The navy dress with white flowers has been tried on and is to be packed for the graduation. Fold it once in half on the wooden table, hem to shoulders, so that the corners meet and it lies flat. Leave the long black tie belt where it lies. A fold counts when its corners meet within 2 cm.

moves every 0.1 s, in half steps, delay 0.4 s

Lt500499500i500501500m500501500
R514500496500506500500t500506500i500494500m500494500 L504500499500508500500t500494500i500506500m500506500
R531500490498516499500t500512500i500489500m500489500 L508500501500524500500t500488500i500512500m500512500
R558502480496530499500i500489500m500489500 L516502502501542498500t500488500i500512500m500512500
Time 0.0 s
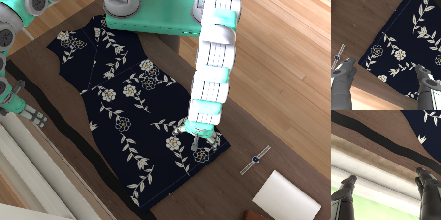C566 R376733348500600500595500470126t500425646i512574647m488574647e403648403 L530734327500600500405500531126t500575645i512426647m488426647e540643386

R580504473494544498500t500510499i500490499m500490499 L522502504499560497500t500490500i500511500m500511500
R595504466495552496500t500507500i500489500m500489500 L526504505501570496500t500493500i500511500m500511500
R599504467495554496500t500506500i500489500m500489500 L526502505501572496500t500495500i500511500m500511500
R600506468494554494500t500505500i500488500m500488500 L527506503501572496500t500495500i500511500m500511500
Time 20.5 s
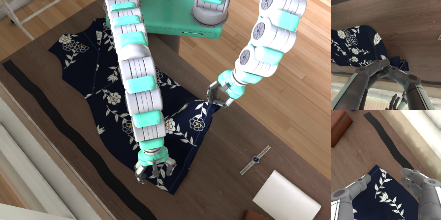C566 R496733295508593464402500480066t500458645i512541647m488541647e477666382 L545713355466594499555519419000t500502643i512500646m488499644e580626415

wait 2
R515520501502498501500
R534544501504496501500
R554568502505494504500
R560580504507492505500
R564592505509490505500e538596477
R562592505508490503500e543600479
R554592502506492502500e547590487
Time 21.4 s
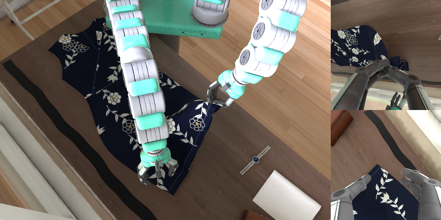C566 R499737295508593465402500478066t500458645i512541647m488541647e479669381 L545713355466594499555519419000t500502643i512500646m488499644e580626415

R544584503504494501500e543586492
R527580501e530572494
R515574501499498502500 L500500500
R504560499
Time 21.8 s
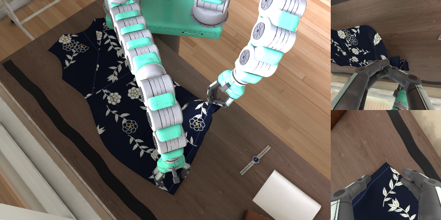C566 R512754296507595471404498472066t500458645i512541647m488541647e487688376 L545713355466594499555519419000t500502643i512500646m488499644e580626415

R498536499500500500500
R501516498
R501504498
R500504500 L502490505
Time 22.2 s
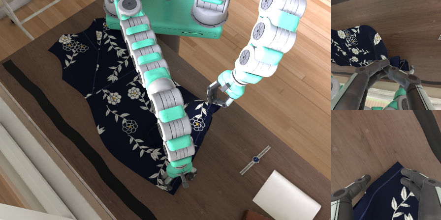C566 R518771296506596473405498470066t500458645i512541647m488541647e494702375 L545713355466594499555519418000t500502643i512500646m488499644e580626415

L508472513
L513462517
L511462517
L507474511
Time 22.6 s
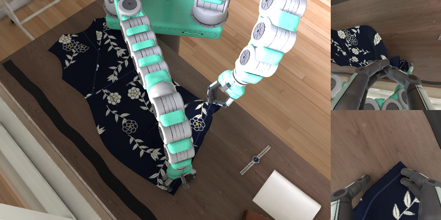C566 R518776296506596473405498470066t500458645i512541647m488541646e494705375 L545713355466594499555519419000t500502643i512500646m488499644e580626415

hold
L502498501t500484490i500515492m500511494
hold
hold
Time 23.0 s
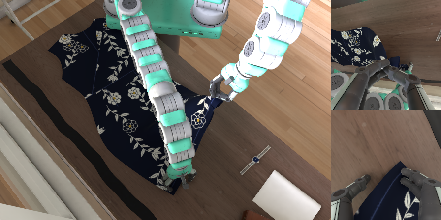C566 R518776296506596473405497469066t500458645i512541647m488541646e494704375 L547707358466594498555518419000t500502643i512500646m488499644e581623419

Rm500501501 Lt500487493i500509494m500508496
Lt500488493
hold
Lt500490495i500508496m500506497
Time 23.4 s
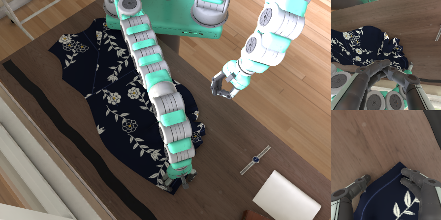C566 R518776296506596473405497469066t500458645i512541647m488541646e494704375 L548705359466594498555519419000t500500642i512502645m488500644e581622420

Rm500501501 Lt500495497i500504498m500502499
Lt500501500i500499500m500498501
Lt500505501i500496501m500495502
hold
L501504498t500505501i500496501m500495502
L505520491498504499500t500515503i500486503m500486503
L509542482497508497500t500526503i500475503m500477503
L512566472493512495500t500536503i500462502m500466502
L515582465492514493500t500529500i500471500m500476500
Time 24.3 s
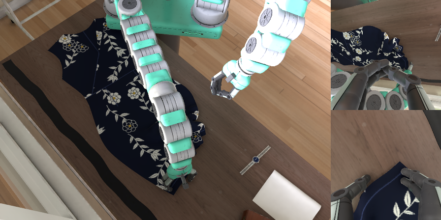C566 R518776296506596473405497469066t500458645i512541647m488541647e494704375 L548705359466594499555519419000t500502642i512499646m488497645e581622420

L515590465492516493500t500519500i500480499m500481499
L511594462490516492500
L509596463490518492500t500503500i500497499
L506594464490518492500
